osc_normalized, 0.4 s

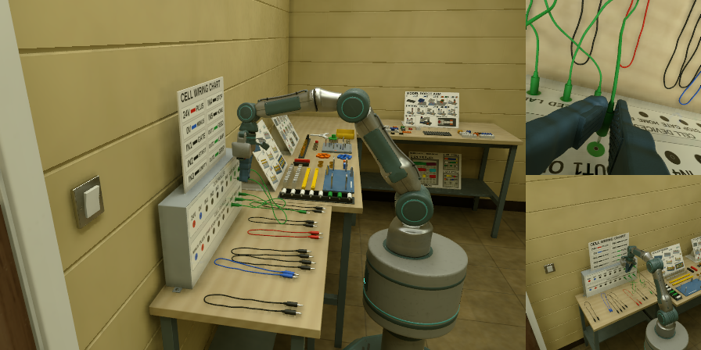R 646 66 201, 4 18 -98, -14 97 18, 9. Base. Camera 125 1365 716, 30 -89 -34, -95 -32 0

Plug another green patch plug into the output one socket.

[0.059, 0.007, -0.008, 0.002, -0.013, 0.000, 0.90, 0.000, 0.000, 0.000]
